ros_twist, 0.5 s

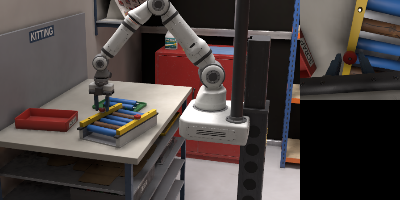R 552 136 99, 1 0 -100, -100 -5 -1, 40. Base. Camera -234 2004 780, 27 -91 -30, -96 -28 0

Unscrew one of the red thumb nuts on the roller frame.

twist: {linear: {x: 0.000, y: 0.000, z: -0.001}, angular: {x: 0.02, y: 0.01, z: -0.97}}
gripper: {position: 0.020}
cmd_vel: {linear: {x: 0.000, y: 0.000}, angular: {z: 0.000}}
